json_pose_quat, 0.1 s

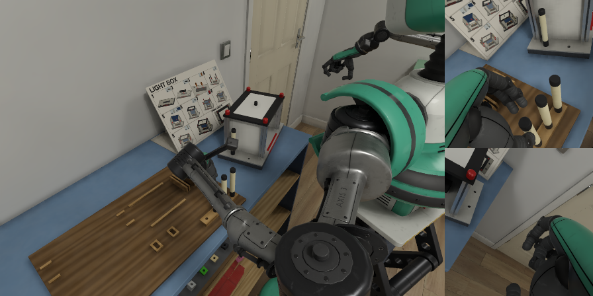R 442 -277 1141, 0 0 -100, 94 35 0, 30, tips 16 16 107, 16 78 108, 7 43 74, -10 40 66, -21 39 60. L 268 389 1035, -8 -33 -94, -97 25 -1, 33, tips 15 -23 125, 23 -71 125, 6 -70 126, -10 -41 66, -21 -39 59. Base. Camera -204 629 1554, 69 -39 -60, -50 -87 -1
{"right": {"position": [0.442, -0.277, 1.141], "rotation": [0.000, 0.570, 0.822, 0.001], "gripper": 0.030, "thumb": [0.016, 0.016, 0.107], "index": [0.016, 0.078, 0.108], "middle": [0.007, 0.043, 0.074], "ring": [-0.010, 0.040, 0.066], "little": [-0.021, 0.039, 0.060]}, "left": {"position": [0.268, 0.389, 1.035], "rotation": [0.135, 0.603, -0.779, 0.108], "gripper": 0.033, "thumb": [0.015, -0.023, 0.125], "index": [0.023, -0.071, 0.125], "middle": [0.006, -0.070, 0.126], "ring": [-0.010, -0.041, 0.066], "little": [-0.021, -0.039, 0.059]}, "base": [0.000, 0.000, 0.000]}

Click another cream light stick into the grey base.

{"right": {"position": [0.443, -0.277, 1.141], "index": [0.016, 0.078, 0.107], "middle": [0.007, 0.043, 0.075], "ring": [-0.010, 0.040, 0.065], "little": [-0.021, 0.040, 0.059]}, "left": {"position": [0.267, 0.389, 1.029], "rotation": [0.134, 0.603, -0.779, 0.108], "thumb": [0.014, -0.022, 0.125], "ring": [-0.010, -0.041, 0.065]}, "base": [0.000, 0.000, -0.001]}
